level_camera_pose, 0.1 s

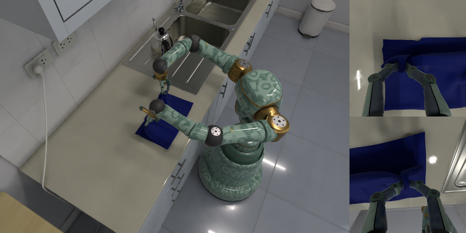R -44 953 772, 15 98 -9, 52 0 86, 0, tips 0 -7 93, 0 2 92. L -125 953 595, -30 94 18, 52 0 86, 0, tips 0 -3 94, 0 -13 94. Camera 1869, 0 84 55, 100 0 0
R489738443515598491552500586000t500500500i500500500 L469738399470594518552500586000t500500500i500500500

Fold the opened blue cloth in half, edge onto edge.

R484745445517598490552500585000t500529475i500468461 L464745401465591521552500585000t500473468i500538459
